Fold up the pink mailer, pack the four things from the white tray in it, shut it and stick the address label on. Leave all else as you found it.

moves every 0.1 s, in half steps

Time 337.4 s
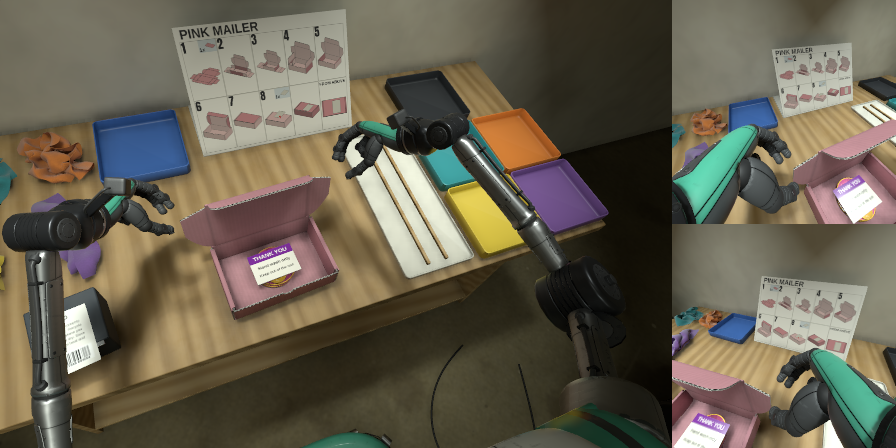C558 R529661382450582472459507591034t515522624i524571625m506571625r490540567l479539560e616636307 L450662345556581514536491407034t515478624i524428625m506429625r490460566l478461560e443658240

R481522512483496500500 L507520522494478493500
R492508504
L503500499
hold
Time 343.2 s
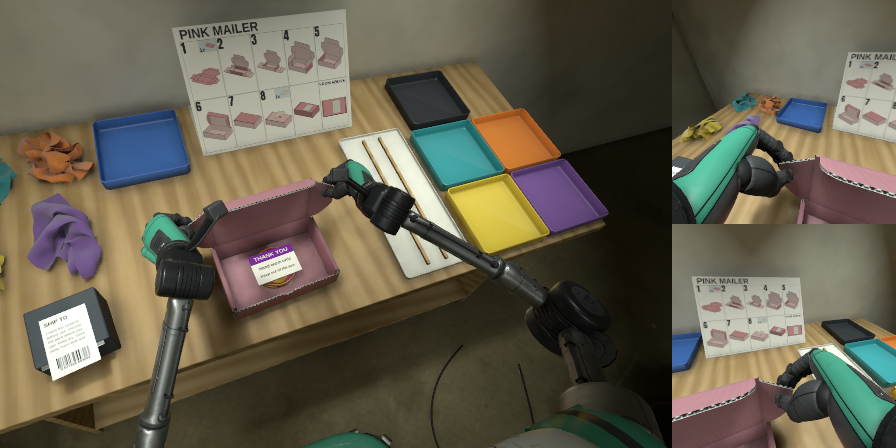C558 R521672374447583519524493597000t514542623i523552625m507555626r490543556l478542551e617648302 L458672345520583553589507456000t514458624i524448625m508444626r490457556l478458551e460676233

R492498486491526501500 L516498497496474494500e520496522
R492498486491526501500 L516498497494474493500e506488524
R492498486489526500500 L515500495494474493500e497484525
R490500486490526498500 L515500495494474493500t510472486i497517492m498519489e495482526
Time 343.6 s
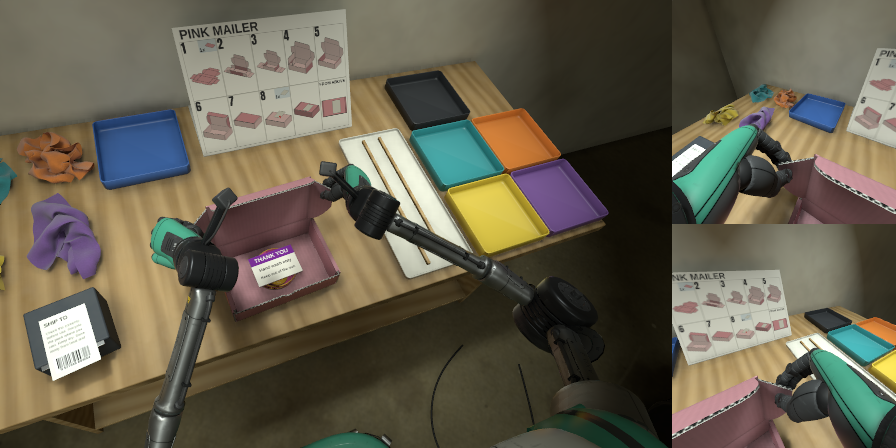C558 R521672372451584524542499591000t514541624i524552625m507554626r490543556l478542551e612648304 L460672344513584553596502473000t513458623i522448626m507444626r490457556l478458551e462674238

R492500488492522499500 L511500498496478494500e496484522
hold
L506500500
hold
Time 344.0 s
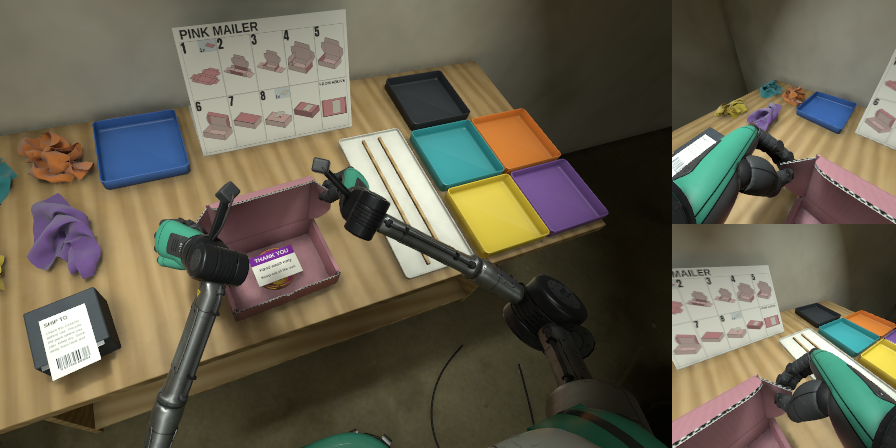C558 R521672372453584526549500587000t515541624i524553625m507554626r490543556l478542551e608649304 L461672344511584553598500481000t515458624i527449625m508444625r490457556l478458551e461672240

Rt506527487
hold
R495500496497504501500 L508500503499496497500
R493500491494512504500 L512500502498488493500e509494516
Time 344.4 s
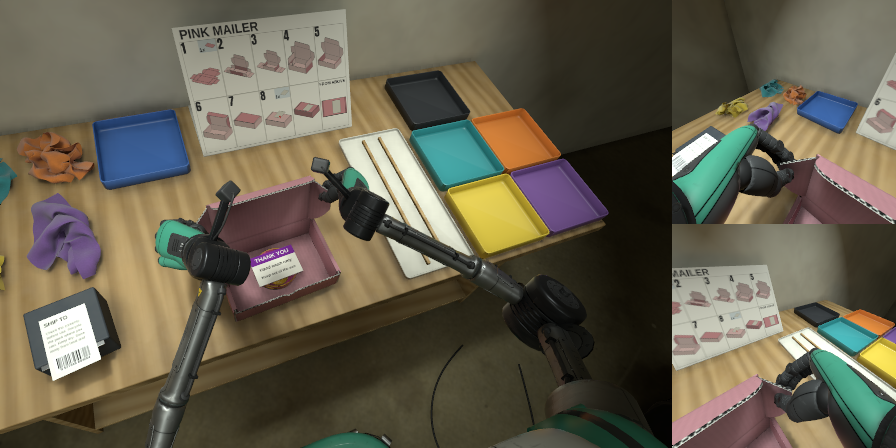C558 R520672371453584527551501586000t515541624i524553625m507553626r490543556l478542551e608649304 L461672344510584553599499483000t516458624i527449625m508444625r490457556l478458551e462672240

R490498488489520507500 L516500502498480489500e507488522
R486498486489524507500 L517498500499476487500t509471486i492517492e502484524
R485498488489524507500 L517498500499476487500e499480525
R485500488489524507500 L517500500499476487500e504482525
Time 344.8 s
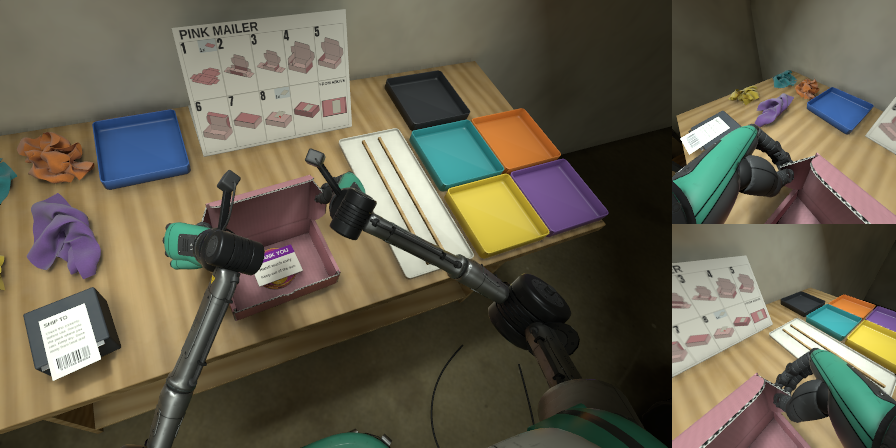C558 R519672369454584529565509576000t516541624i524553625m506552625r490543556l478542551e603650305 L464672344508584554600490500000t515459624i521448626m508446625r490457556l478458551e462669245

R488500487488524508500 L515502499500476487500t510471485i497517492
R488500487492524510500 L515502499502476490500
R488502485494524511500 L517504500503476491500
R487502484498524510500 L519502501507476492500t507469484i492517491m497515491
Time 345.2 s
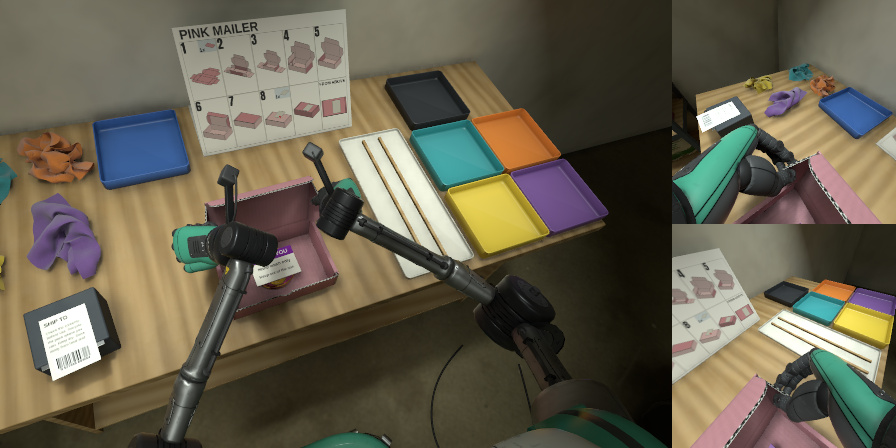C558 R517672368454582534576517563000t516540624i524553625m506552625r490543556l478542551e597652305 L466672344504582557597483517000t518460625i528449625m508447624r490457556l478458551e466668248

R487504483500524511500 L520504499509476493500
R485504482500524513500 L520504499509476493500
R487504483498520510500 L518502498509480493500
L513502500
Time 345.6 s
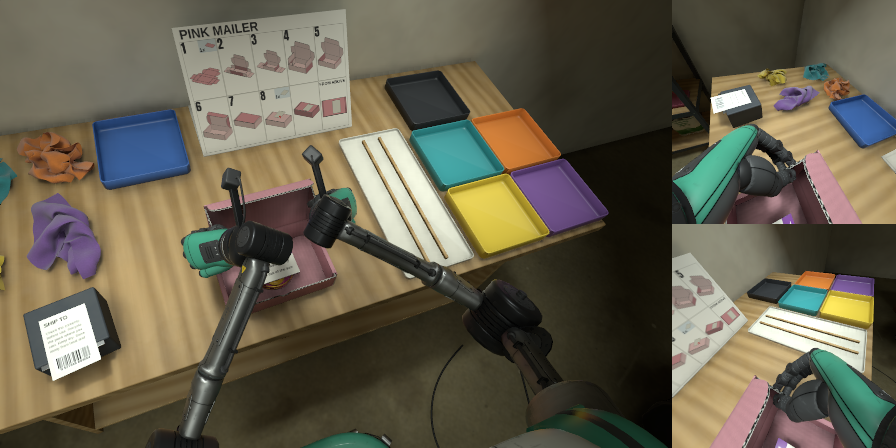C558 R516672365455578542584521550000t516540624i524553625m507553625r490543556l478542551e592654303 L469672343498578562593478531000t518460625i526448626m508447624r490457556l478458551e471669249

L508500503501498498500
L506500502
Li494518492m497514492
R494504493500498504500 L505502498504502500500
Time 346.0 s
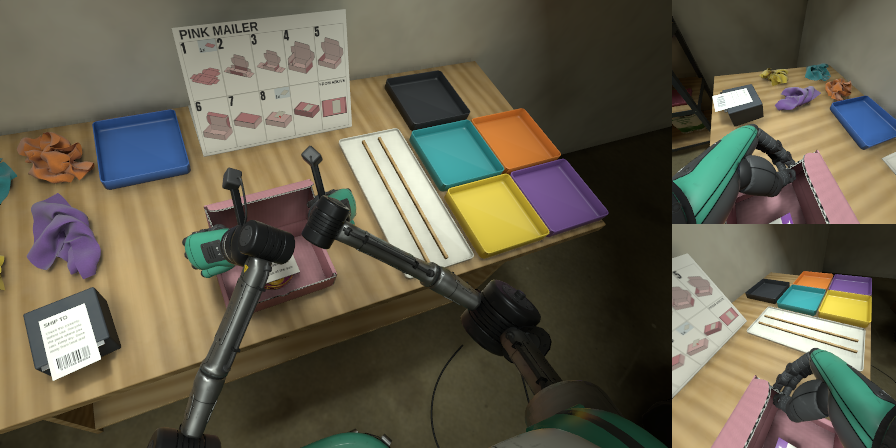C558 R516672365455578543584521550000t516540624i524553625m507553625r490543556l478542551e592654303 L469672344497578562592478531000t517460625i522447626m507447624r490457556l478458551e472669250

R496506488508498507500 L507506492510502502500
R501510481512498507500 L509510488513502505500t506469484i499517492
R501510479514496507500 L512514485515502506500
R501512481514496507500 L512514485517502506500e487522465
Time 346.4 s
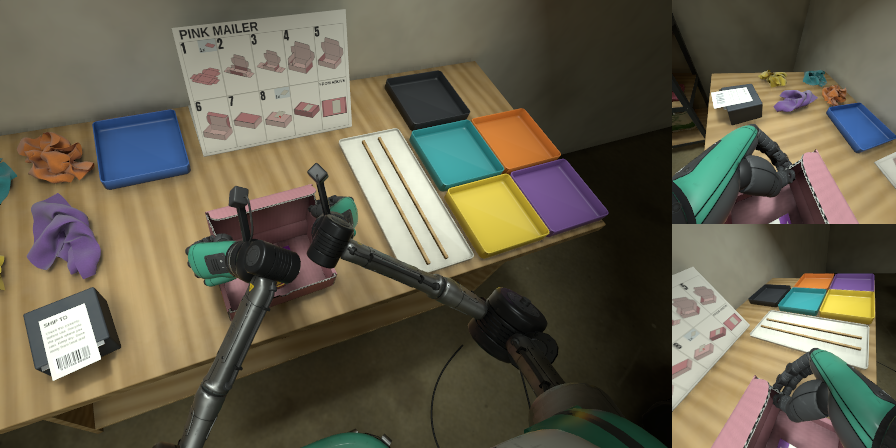C558 R517673363452572550583520552000t516540624i524553625m506553625r490543556l478542551e596657302 L470673341494571570593480529000t517460625i518447625m506447624r490457556l478458551e471672245

R501512481514498509500 L510516484518502504500
R501514481514498509500 L509516486516502504500
R501514479514498507500e526510488 L510518484514502503500
R501516481512496507500 L511518487513502505500t505469484m499513493
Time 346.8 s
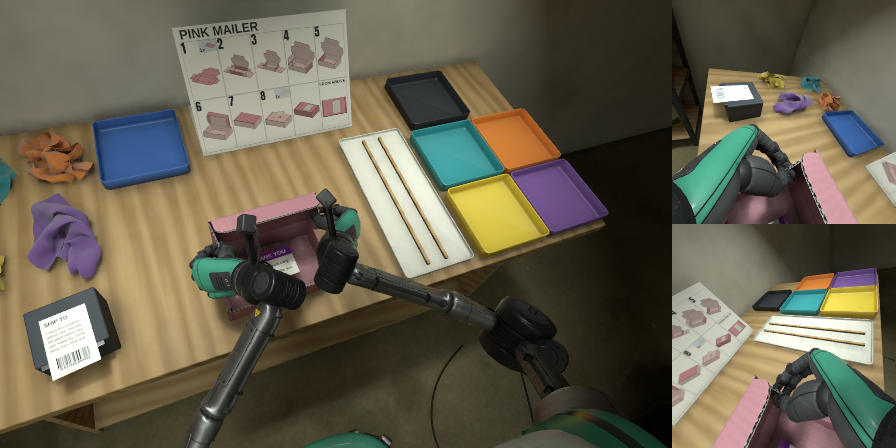C558 R518675360448563558582518554000t516540624i524553625m506553625r490543556l478542551e601660299 L471675338491562578594481527000t516460625i518447625m506447624r490457556l478458551e469676239

R501516481512496507500 L509518486513502505500
R501516481512498507500 L509520486513502505500
R500518483512498507500 L507522486514502503500t505469485m504511495
R499518485512498507500e515522478 L507522488514502503500
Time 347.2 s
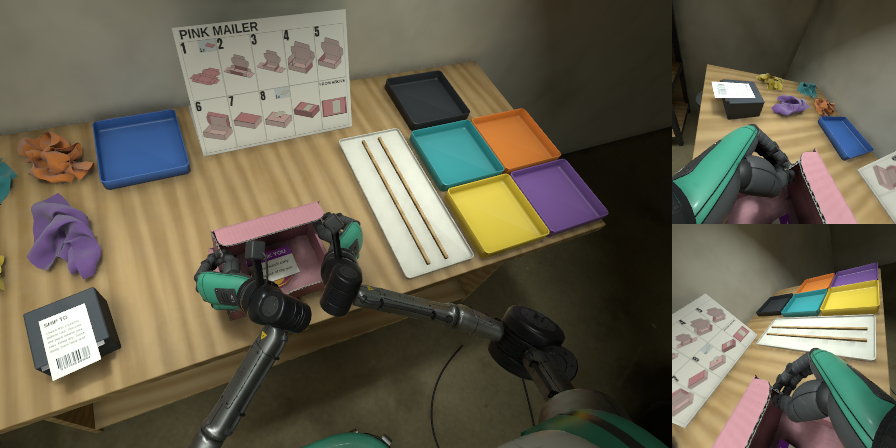C558 R519677356446554564582516556000t516540624i524553625m507553625r490543556l478542551e605662296 L473677335488553584595482525000t516460624i518447625m505447624r490457556l478458551e468679232

R499520485511496506500 L507524488514502503500
R499520485511496506500e512526473 L508524490513502505500t503469485m499513493
R499520485511498506500 L508524490513502505500
R499518487509498505500e508522477 L507520494509502503500t502469485m496514492
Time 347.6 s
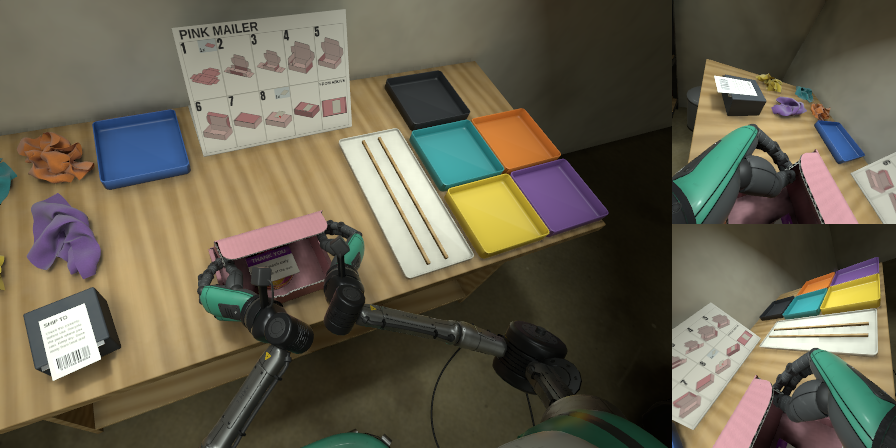C558 R520679354444545569581514557000t516540624i524553625m507553625r490543556l478542551e608667291 L474680332486544589596484523000t516460625i519448625m509447624r490457556l478458551e467681227

L505514498t501468485m496512494
hold
hold
R494504500498498499500 Lt501469485i501518492m498513493
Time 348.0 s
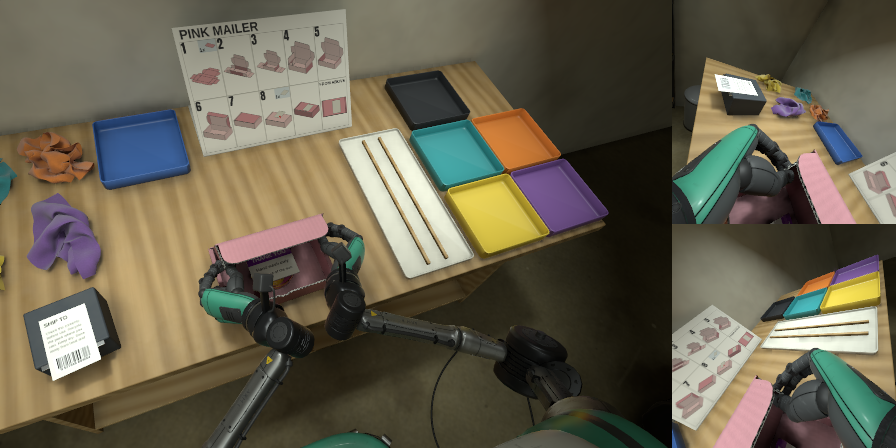C558 R521680353443544570581514557000t516540624i524553625m507553625r490543556l478542551e609668290 L474680332485542589596484523000t515459624i518447625m506447625r490457556l478458551e467682225

hold
hold
Rt503528486 Lt499470485i498515494
R494506498498496499500 L503508503501504498500
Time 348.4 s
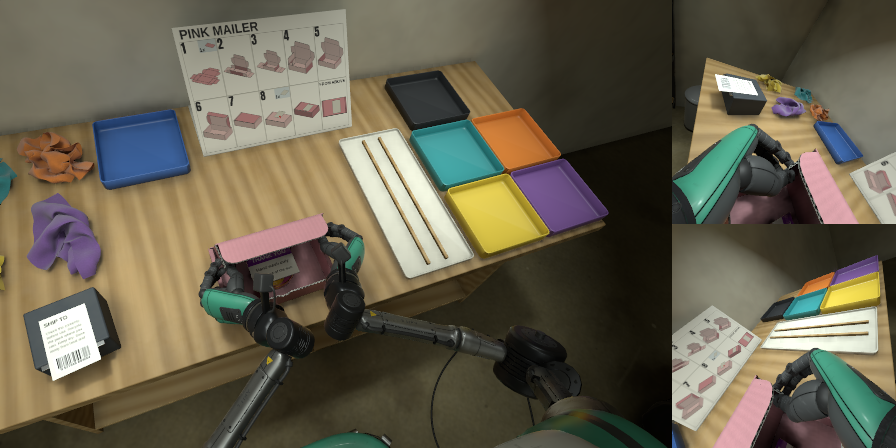C558 R521680353443544570581514557000t516540624i524553625m507553625r490543556l478542551e609668290 L474681332486543589596484523000t516460625i522447626m501447624r490457556l478458551e467682225

R496512494502496501500e502510488 L504512501504504500500
R497516490506498502500 L503518497506502502500t497470485i498516493m504513492
R497518490507498505500e505518476 L504520495508502503500
R497520490507496505500 L504520495508502503500
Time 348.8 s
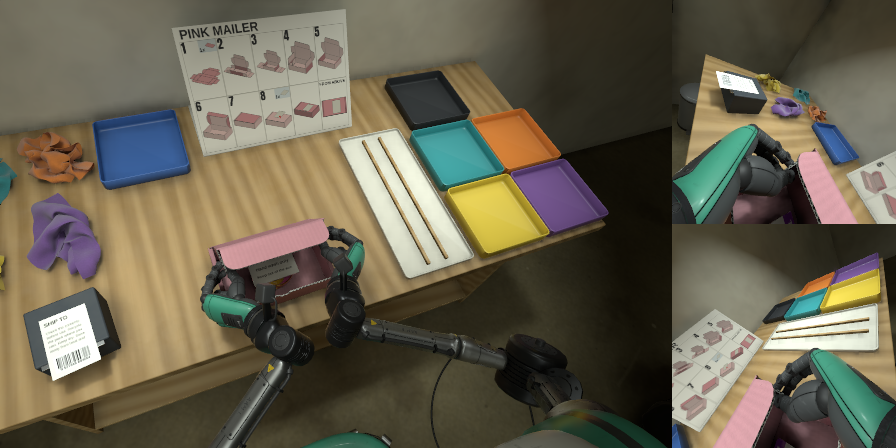C558 R521681352442538572580512558000t516540624i524553625m507553625r490543556l478542551e610670287 L475682331485538592596485522000t516460625i523447626m501447624r490457556l478458551e466682223

R499520491506496502500e505518474 L506522496508502503500t496470485i497515493m504514492
R497520490506498502500 L506522496508502503500
R497520490506498502500e501518475 L506522496508502503500
R496520492506498502500 L504522495508502503500t495470485i498516493
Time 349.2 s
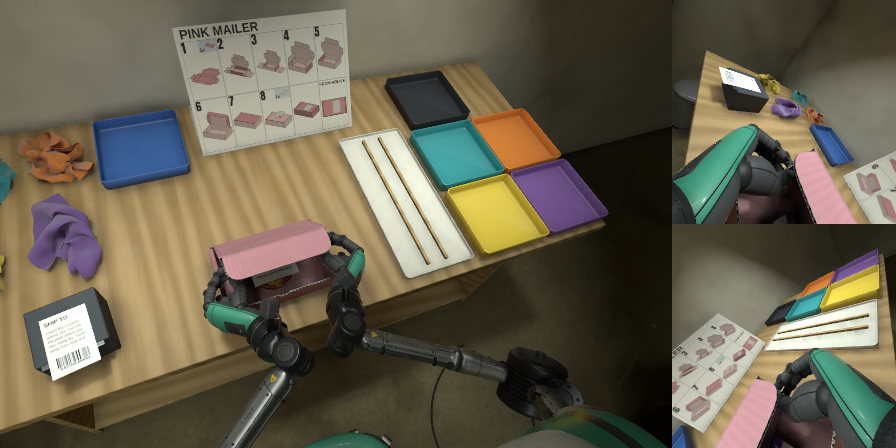C558 R522684350441533574580510559000t516540624i524553625m507553625r490543556l478542551e611673282 L475685329484531594597486521000t516459624i522446626m503447624r490457556l478458551e466683220

R496522492506498502500e501518475 L504522495506502502500
R496522492506498502500 L503522497506504502500
R498522493504498501500e501516475 L505522498506504502500t494470485i496514494
R498520495504498501500 L504520500504502501500
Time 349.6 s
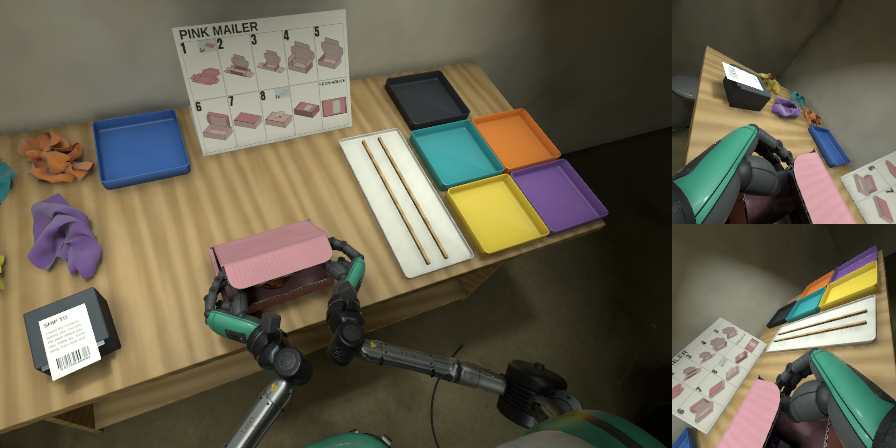C558 R522686349440527576580509559000t516540624i524553625m507553625r490543556l478542551e611676278 L476688328484526595597487520000t516460625i526447626m503447624r490457556l478458551e465683217

Le509504493
Ri497489496m498480487 L505508504
Lt493470485m502515491
R494508500 L503506503
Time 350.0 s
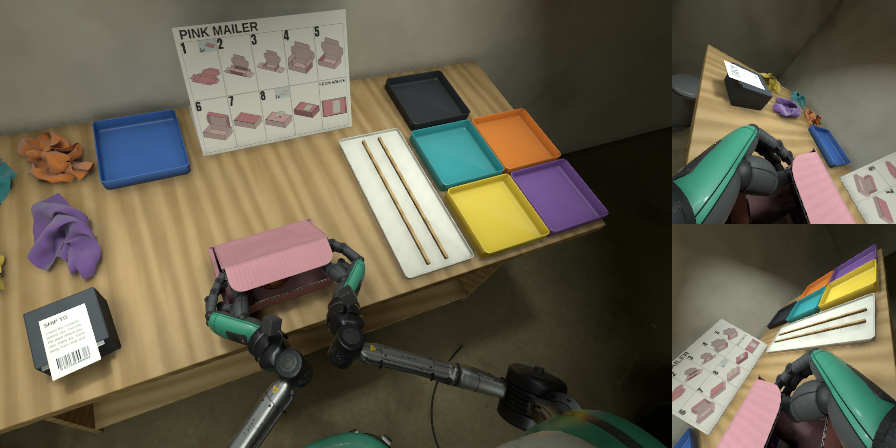C558 R522687349440526576580509560000t516540624i525553625m506552625r490543556l478542551e611677277 L476689328484525595597486520000t516460625i526447626m505447624r490457556l478458551e466684216

R496508500t502519492i497493497m499487492e500504494 L501506503
R499506502t500505498i499498499m500497498 L496504500i494514494m500512493
R502504505t500499500i500501500m500501500e502506488 L492504499
Rt500499500i501502500m500502500 L494502500499502502500
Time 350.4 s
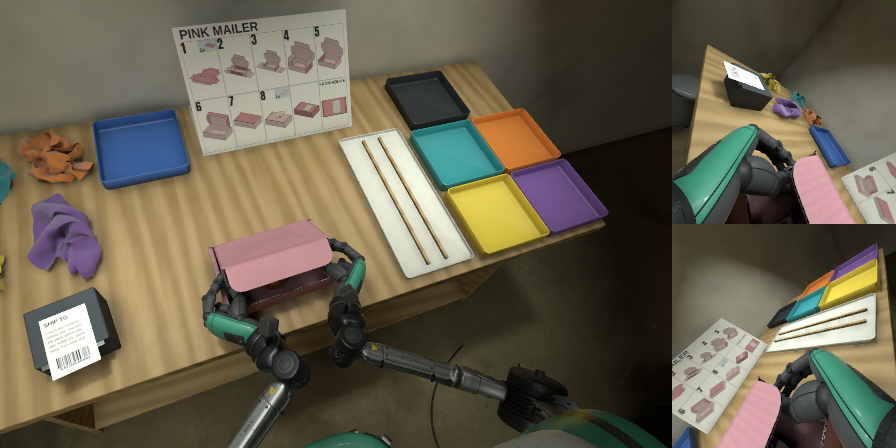C558 R523687349440526576579509560001t516538624i524554625m506554625r490543556l478542551e612678275 L475689327484525595597486520000t514460625i524448625m507447624r490457556l478458551e466684216

R501502503t500499500i500502500m500502500 L497504501m499511494
Rt500498500i500503500m500502500
Rt500494500i500507500m500508500r500499502l500499501
Rt500489500i500513500m500514499r500496503l501497503
